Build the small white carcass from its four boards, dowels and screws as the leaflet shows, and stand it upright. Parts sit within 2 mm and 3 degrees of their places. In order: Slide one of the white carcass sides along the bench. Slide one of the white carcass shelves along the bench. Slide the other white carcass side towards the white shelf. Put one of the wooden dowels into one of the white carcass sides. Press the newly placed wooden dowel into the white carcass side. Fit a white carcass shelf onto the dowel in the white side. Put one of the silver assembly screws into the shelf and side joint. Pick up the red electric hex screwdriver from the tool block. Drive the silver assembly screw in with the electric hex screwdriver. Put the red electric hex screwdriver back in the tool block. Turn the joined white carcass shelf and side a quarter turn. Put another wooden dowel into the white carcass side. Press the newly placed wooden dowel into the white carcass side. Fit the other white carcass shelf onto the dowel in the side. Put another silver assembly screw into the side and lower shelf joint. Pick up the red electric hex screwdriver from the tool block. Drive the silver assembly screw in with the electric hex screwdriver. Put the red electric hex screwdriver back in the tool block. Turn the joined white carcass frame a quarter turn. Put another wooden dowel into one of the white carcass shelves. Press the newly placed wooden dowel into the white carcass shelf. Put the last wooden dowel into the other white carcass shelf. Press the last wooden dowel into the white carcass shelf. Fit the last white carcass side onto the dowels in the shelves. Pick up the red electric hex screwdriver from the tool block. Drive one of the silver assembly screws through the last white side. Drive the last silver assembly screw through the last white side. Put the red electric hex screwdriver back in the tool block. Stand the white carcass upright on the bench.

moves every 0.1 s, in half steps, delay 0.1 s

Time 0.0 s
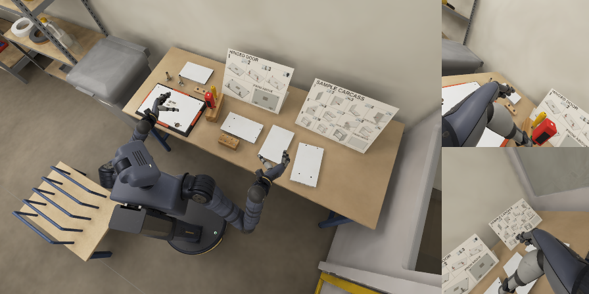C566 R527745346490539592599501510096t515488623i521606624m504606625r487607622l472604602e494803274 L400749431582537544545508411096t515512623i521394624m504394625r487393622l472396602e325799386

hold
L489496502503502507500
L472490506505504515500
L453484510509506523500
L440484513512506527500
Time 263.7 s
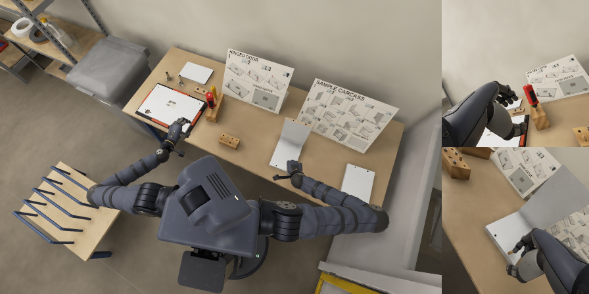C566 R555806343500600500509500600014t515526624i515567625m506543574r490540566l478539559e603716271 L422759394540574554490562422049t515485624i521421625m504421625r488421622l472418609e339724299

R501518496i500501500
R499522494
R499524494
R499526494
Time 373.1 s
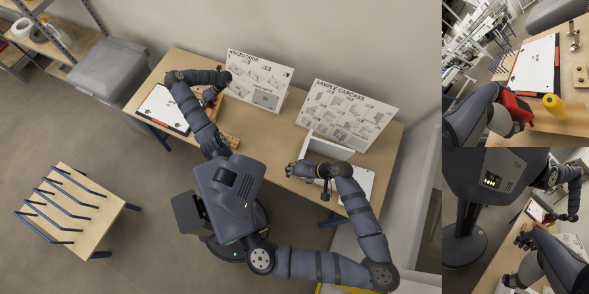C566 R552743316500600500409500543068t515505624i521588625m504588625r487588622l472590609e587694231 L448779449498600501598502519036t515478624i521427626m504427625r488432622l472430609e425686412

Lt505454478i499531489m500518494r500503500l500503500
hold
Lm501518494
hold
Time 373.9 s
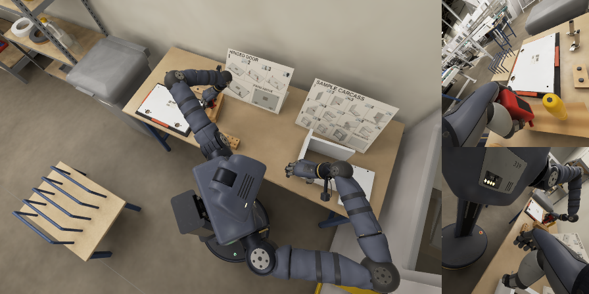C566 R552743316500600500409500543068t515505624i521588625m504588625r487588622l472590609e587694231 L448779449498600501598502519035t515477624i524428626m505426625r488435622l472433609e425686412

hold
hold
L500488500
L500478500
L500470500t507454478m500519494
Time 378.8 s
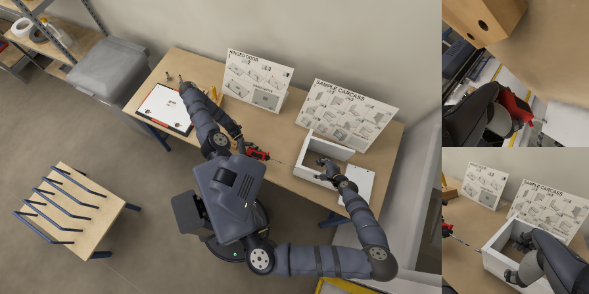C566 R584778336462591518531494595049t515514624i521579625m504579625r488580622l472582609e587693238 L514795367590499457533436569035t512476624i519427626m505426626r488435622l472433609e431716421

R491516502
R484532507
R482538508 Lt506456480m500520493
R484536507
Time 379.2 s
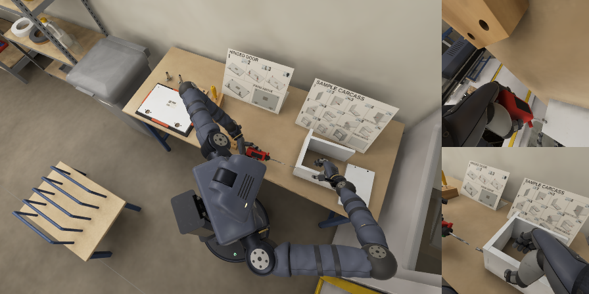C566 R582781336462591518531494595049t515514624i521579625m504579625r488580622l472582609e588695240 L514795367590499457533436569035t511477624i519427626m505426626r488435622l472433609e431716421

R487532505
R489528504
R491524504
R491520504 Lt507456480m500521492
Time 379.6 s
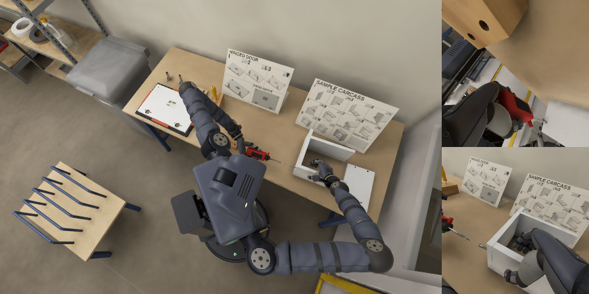C566 R579789338462591518531494595049t515514624i521579625m504579625r488580622l472582609e589699243 L514795367590499457533436569035t512477624i519427626m505426626r488435622l472433609e431716421

hold
R498502500
hold
hold
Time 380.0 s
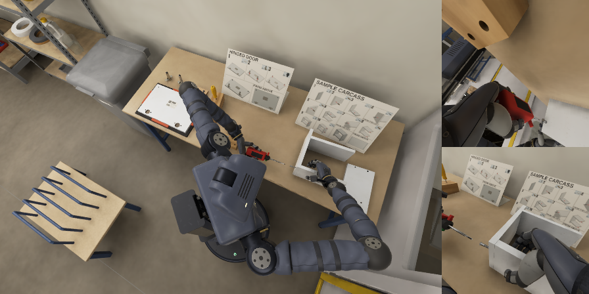C566 R578791338462591518531494595049t515514624i521579625m504579625r488580622l472582609e589701244 L514795367590499457533436569035t513477624i519427626m504426626r488435622l472433609e431716421

Rt500505500i500495500m500496500r500495500l500495500
hold
Rt500505500i500495500m500496500r500495500l500495500
Rt500504500i500495500m500496500r500495500l500495500
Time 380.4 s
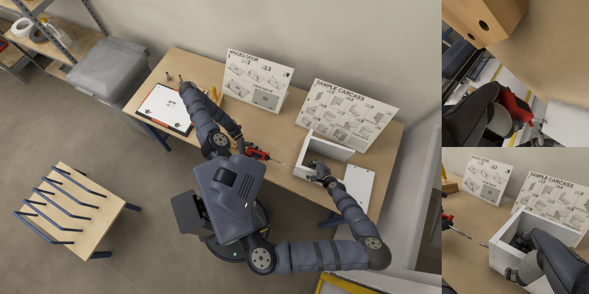C566 R578791338462591518531494595041t515518624i521574625m504575625r488576622l472577609e589701244 L514795367590499457533436569035t513477624i519427626m504426626r488435622l472433609e431716421

Rt500503500i500495500m500496500r500495500l500495500
Rt500503500i500495500m500496500r500495500l500495500
Rt500503500i500495500m500496500r500495500l500495500
Rt500504500i500495500m500496500r500495500l500495500
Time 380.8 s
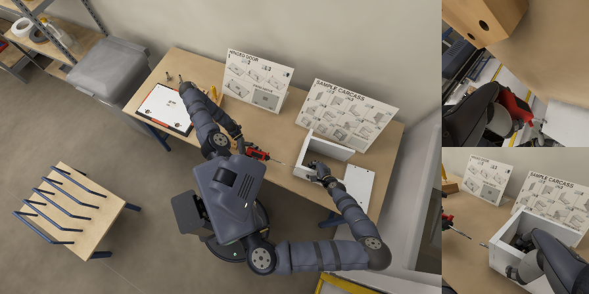C566 R578791338462591518531494595032t515522624i521568625m504570625r488569622l472571609e589701244 L514795367590499457533436569035t513477624i519427626m504426626r488435622l472433609e431716421

Rt500504500i500495500m500496500r500495500l500495500
Rt500504500i500495500m500496500r500495500l500495500
Rt500504500i500495500m500496500r500495500l500495500
Rt500504500i500495500m500496500r500495500l500495500
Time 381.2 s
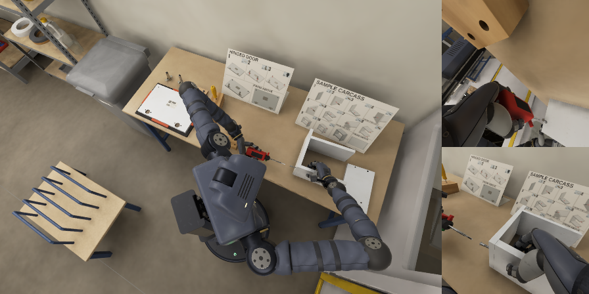C566 R578791338462591518531494595022t515527624i521562625m504565625r488563622l472564609e589701244 L514795367590499457533436569035t513477624i519427626m504426626r488435622l472433609e431716421

Rt500504500i500495500m500496500r500495500l500495500
Rt500504500i500499500m500496500r500495500l501495500
Rt500499500m500496500r500494500l501495500
Rt500499500m500496500r500494500l500495500
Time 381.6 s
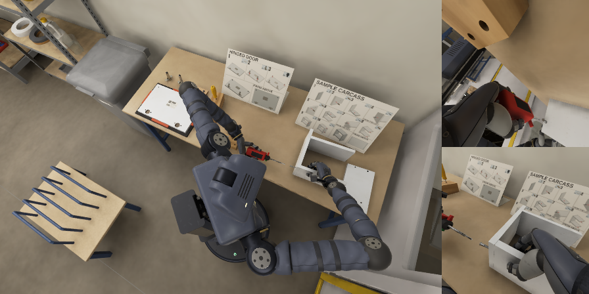C566 R578791338462591518531494595015t515530625i521560626m504560625r488557622l472558609e589701244 L514795367590499457533436569035t513477624i519427626m504426626r488435622l472433609e431716421

Rm500496500r500495500l500496500
Rm500495500r500500499l500497500
Rm500495500
Rt501512497i500494498m500499499r500498499l500501500
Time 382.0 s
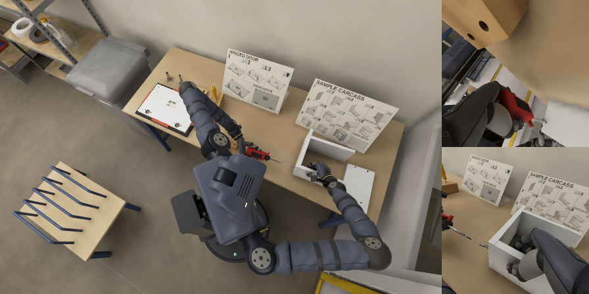C566 R578791339462591518531494595015t515528625i521560626m504556626r487554622l472553609e589701244 L514795367590499457533436569035t513477624i519427626m504426626r488435622l472433609e431716421

Rt503531489i499484494m500494496r501496499
Rt506545477i498476489m501489493r501494498
Rt506546473i498474487m501486492r501492497 Lt506456479
Rt506546472i498472486m501485492r501492496l500498500
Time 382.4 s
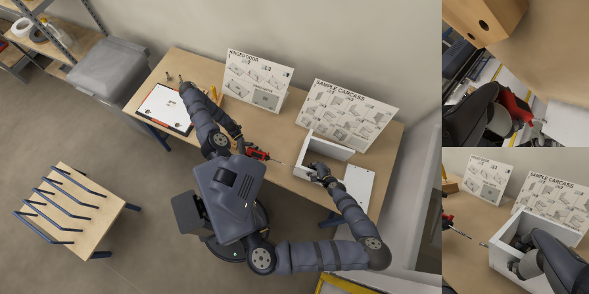C566 R578791338462591518531494595010t516532624i522558625m504556625r487554622l472554609e589701244 L514795367590499457533436569035t514477624i519427626m504426626r488435622l472433609e431716421

hold
Ri498472486r502492496
hold
R500502500 L505498497
R500506500 L513498497502498502500
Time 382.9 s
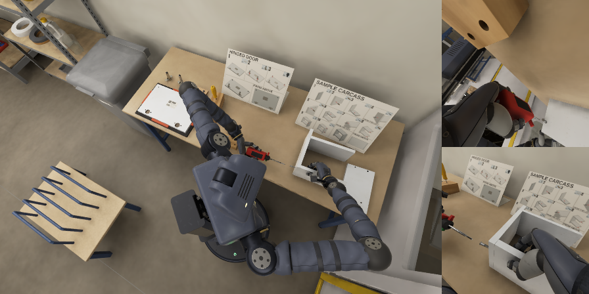C566 R578791338462591518531494595009t516533624i521558625m506556625r488554622l472553609e589701244 L514795367590499457533436569035t515477624i519427626m504427626r488435622l472433609e431716421

R500510500 L518500494
R500512498 L520500492
R498516498 L518500494
R498520498
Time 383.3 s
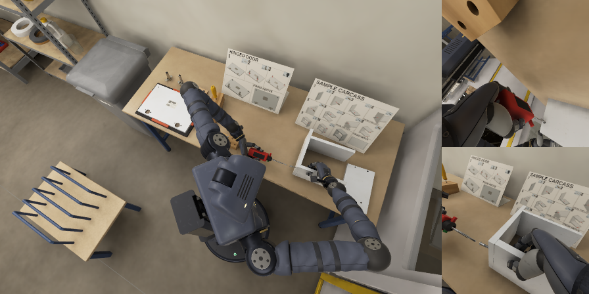C566 R578792338462591519531493595009t517533624i521558625m506556625r488554622l472553609e589702244 L517795365590501457533436569035t515477624i519427626m504427626r488435622l472433609e433717422

R498522498
Rt505546472m499486493r500494497
hold
hold
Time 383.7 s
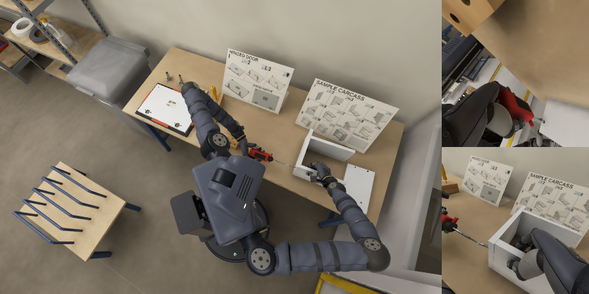C566 R578792339462591519531493595009t517533624i521558625m505556625r488554621l472553609e589702244 L518795365590501457533436569035t515477624i519427626m504427626r488435622l472433609e434718422

hold
hold
L505500503
hold
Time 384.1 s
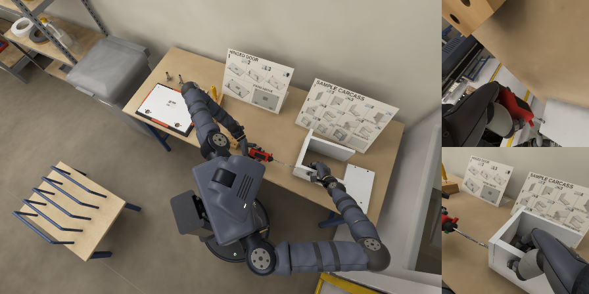C566 R578792339462591519531493595009t517533624i521558625m503556625r487554621l472553609e589702244 L518795365590501457533436569035t515477624i519427626m504427626r488435622l472433609e434718422

L506500501t503456480
L504500501
hold
hold
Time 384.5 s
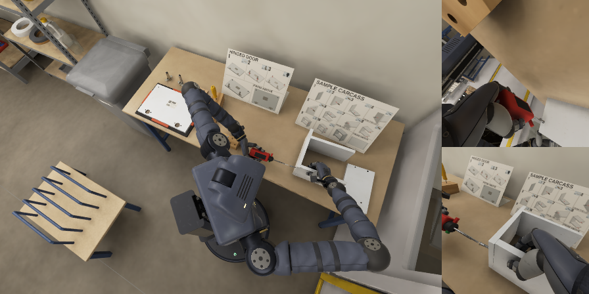C566 R578792339462591519531493595009t517533624i521558625m503556625r487554621l472553609e589702244 L518795365590501457533436569035t515477624i519427626m504427626r488435622l472433609e434718422

R498524498
R498526498
hold
hold
L504500501500498502500
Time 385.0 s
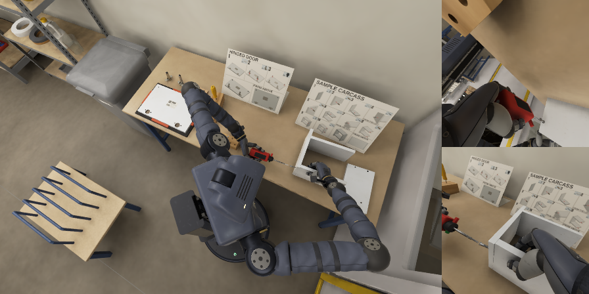C566 R578792339462591519531493595009t517533624i521558625m503556625r487554621l472553609e589703244 L518795365590501457533436569035t515477624i519427626m504427626r488435622l472433609e434718422

hold
R499526496
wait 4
L506500501
L510500500502500502500
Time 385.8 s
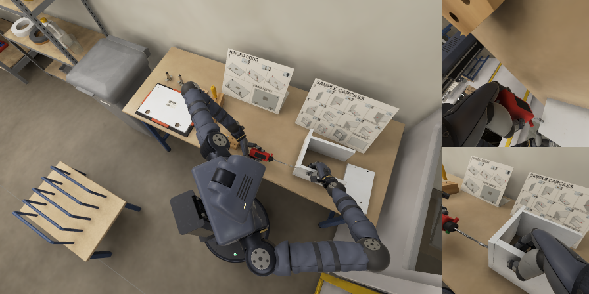C566 R578792339462591519531493595009t517533624i521558625m503556625r487554621l472553609e589703244 L518795365591501458533436569035t515477624i519427626m504427626r488435622l472433609e434718422

L511500498
L509500498
L509500498
L508500500
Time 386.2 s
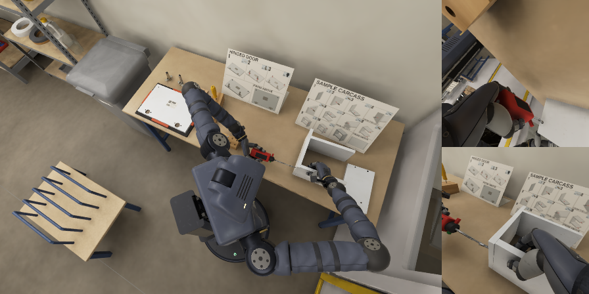C566 R578792339462591519531493595009t517533624i521558625m503556625r487554621l472553609e589703244 L519795365591502458533435569035t515477624i519427626m504427626r488435622l472433609e435718422

L508502500
L509502498
L509502498
L511502498
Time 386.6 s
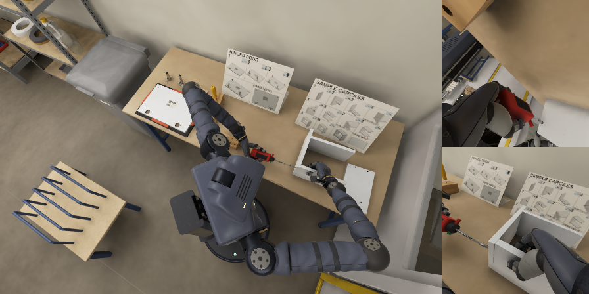C566 R578792339462591519531493595009t517533624i521558625m503556625r487554621l472553609e589703244 L520796365591502458533436569035t515477624i519427626m504427626r488435622l472433609e435718423

hold
hold
hold
hold
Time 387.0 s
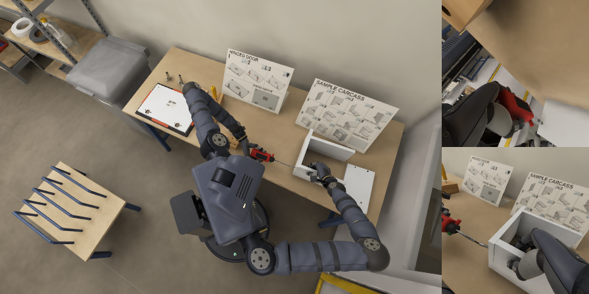C566 R578792339462591519531493595009t517533624i521558625m503556625r487554621l472553609e589703244 L520796365591502458533436569035t515477624i519427626m504427625r488435622l472433609e436719423

hold
hold
hold
L500500502t502456480
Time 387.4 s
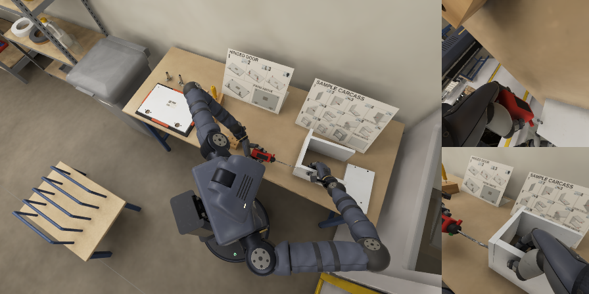C566 R578792339462591519531493595009t517533624i521558625m503556625r487554621l472553609e589703244 L521796364591502458533436569035t515477624i519427626m504427625r488435622l472433609e436719423

L497500503
L495500505
L495500505
L497500505
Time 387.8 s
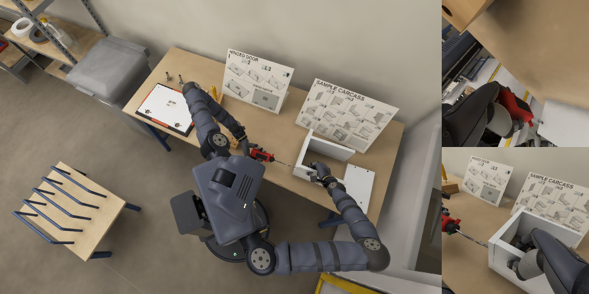C566 R578792339462591519531493595009t517533624i521558625m503556625r487554621l472553609e589703244 L519796365591502458533436569035t513477624i519427626m504427626r488435622l472433609e435718423

L497500503
hold
L502500502
hold
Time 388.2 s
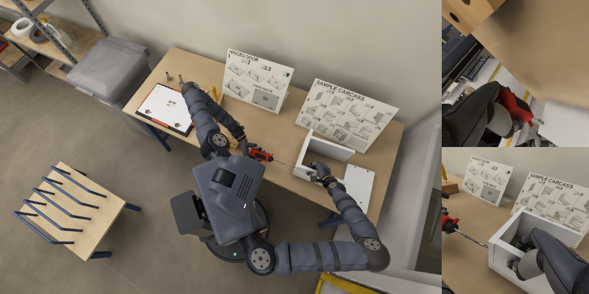C566 R578792339462591519531493595009t517533624i521558625m503556625r487554621l472553609e589703244 L518796365591502458533436569035t513477624i519427626m504427626r488435622l472433609e434718422

hold
hold
hold
L503500503498500500500
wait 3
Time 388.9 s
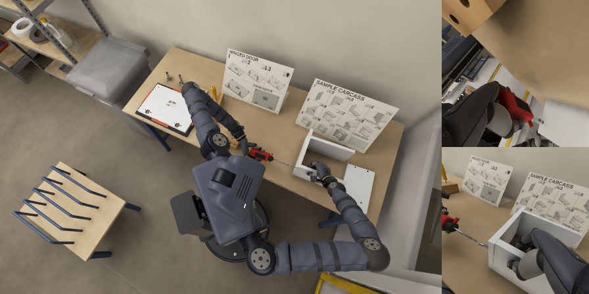C566 R578792339462591519531493595009t517533624i521558625m503556625r487554621l472553609e589703244 L518796366591502458533436569035t513477624i519427626m504427626r488435622l472433609e434718422

hold
Lt505456480i501532488
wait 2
L506500499
L507498497
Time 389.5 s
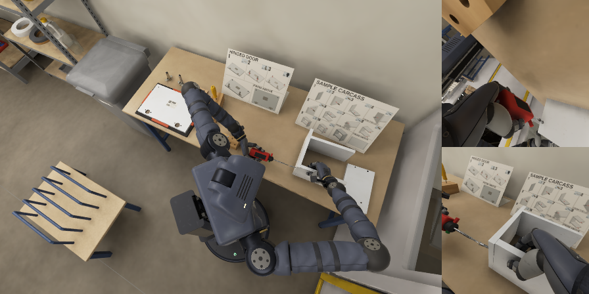C566 R578792339462591519531493595009t517533624i521558625m503556625r487554621l472553609e589703244 L518796366591502458533436569035t514477624i518427626m504427625r488435622l472433609e434718422

L509498498502500500500
L508500500
L508500500
L508500500
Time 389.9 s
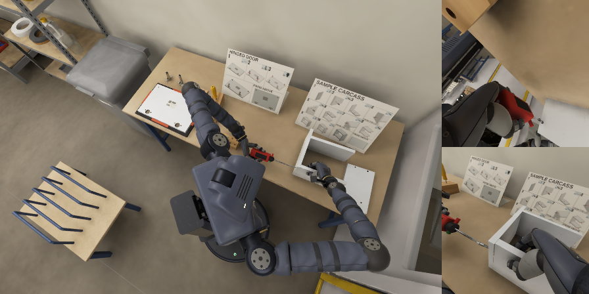C566 R578792339462591519531493595009t517533624i521558625m503556625r487554621l472553609e589703244 L519795365591502458533435569035t514477624i518427625m504427625r488435622l472433609e435718422

L508502500
L506504499
hold
L508502500
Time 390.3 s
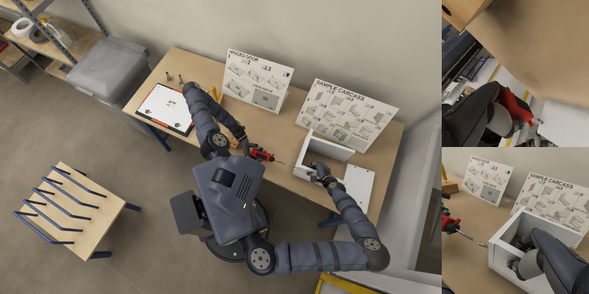C566 R578792339462591519531493595009t517533624i521558625m503556625r487554621l472553609e589703244 L520796365591502458533435569035t514477624i518427625m504427625r488435621l472433609e436718423

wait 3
L504500501
L500500502
L497500503
L495500505
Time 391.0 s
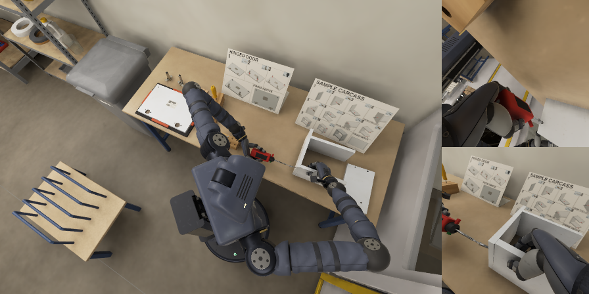C566 R578792339462591519531493595009t517533624i521558625m503556625r487554621l472553609e589703244 L519796365591502458533435569035t514477624i518427625m504427625r488435621l472433609e435718423

L497500505
hold
hold
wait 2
L502500500t503456480i503533488r499499500
